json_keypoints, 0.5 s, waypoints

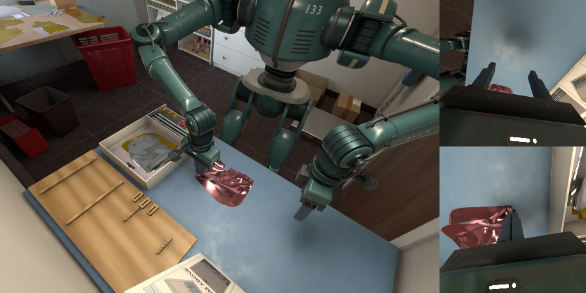R 468 -78 810, 0 1 -100, -18 -98 0, 1. L 483 227 903, 1 1 -100, 100 -1 1, 70. Base. Camera 820 120 1371, -63 -25 -74, -45 89 8
{"right": {"points": [468.1, -78.2, 929.7, 469.6, -67.1, 809.7, 465.7, -88.1, 809.6]}, "left": {"points": [482.1, 225.9, 1022.7, 527.9, 226.3, 902.9, 437.6, 227.3, 902.4]}, "base": [0.0, 0.0, 0.000]}

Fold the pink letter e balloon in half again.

{"right": {"points": [468.3, -77.9, 929.6, 469.4, -67.8, 809.6, 465.9, -87.5, 809.6]}, "left": {"points": [482.5, 225.9, 1023.0, 527.9, 226.1, 903.0, 437.6, 227.1, 902.9]}, "base": [0.3, 0.3, 0.000]}
